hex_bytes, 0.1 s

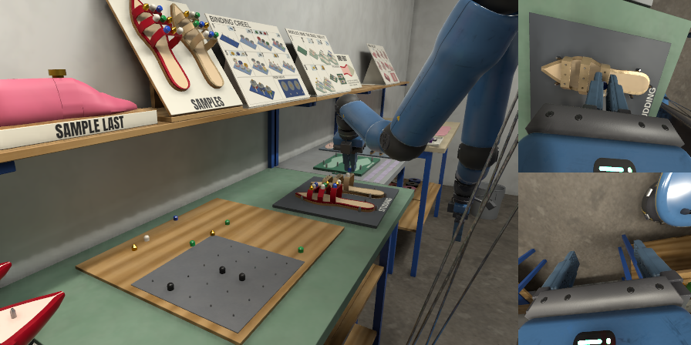R 744 597 1224, 0 100 0, -53 0 -85, 94. L 309 323 1171, 17 94 30, 87 0 -50, 12. Base. Camera 1243, 0 28 96, 100 0 0

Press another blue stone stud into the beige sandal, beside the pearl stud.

800800800800800800000800800800800800800FFF800800800
